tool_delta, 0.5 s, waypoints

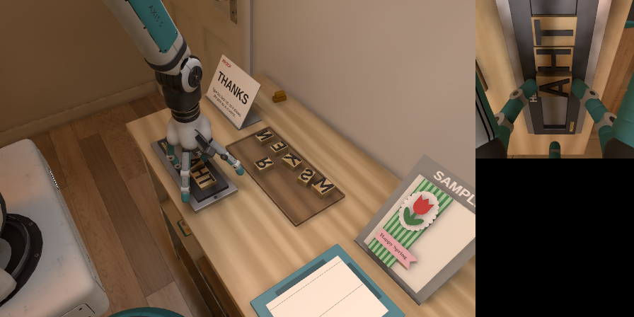R -119 583 546, 0 100 0, -93 0 37, 158, tips 0 -119 127, 111 -36 129, 17 22 151, -69 95 129, -28 -10 151. Base. Camera 630, -2 72 69, 100 2 0

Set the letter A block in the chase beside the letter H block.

R501497504500500500487t500500500i500500500m495496498r500500500l506503498 B500500500
